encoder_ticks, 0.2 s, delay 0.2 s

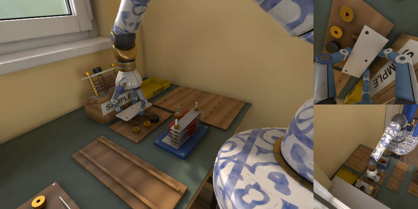R joints -9 47 -18 89 18 46 -16, 581 -30 36, 1 0 -100, 100 0 1, 67, tips 0 -46 147, 33 21 146, -34 21 146. Torso joints 505. Base. Camera 149 348 365, 56 -67 -49, -78 -62 -5
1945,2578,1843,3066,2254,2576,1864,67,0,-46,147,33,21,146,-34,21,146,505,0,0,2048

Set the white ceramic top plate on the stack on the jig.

1918,2426,1814,3151,2209,2641,1880,52,0,-38,146,30,16,145,-30,16,145,505,0,0,2048
